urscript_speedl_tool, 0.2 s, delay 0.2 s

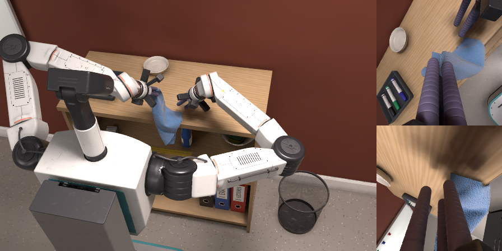R -95 1293 1250, -48 79 39, 60 62 -50, 24. L -201 1174 1202, 31 72 62, 61 35 -72, 8. Camera 1731, -4 75 66, 100 6 0

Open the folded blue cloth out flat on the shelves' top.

speedl(in_tool([-0.034, -0.009, 0.066, 0.01, 0.01, 0.03]), a=5) # right
rq_move(202) # right
speedl(in_tool([0.000, 0.000, 0.000, 0.00, 0.00, 0.00]), a=5) # left
rq_move(246) # left
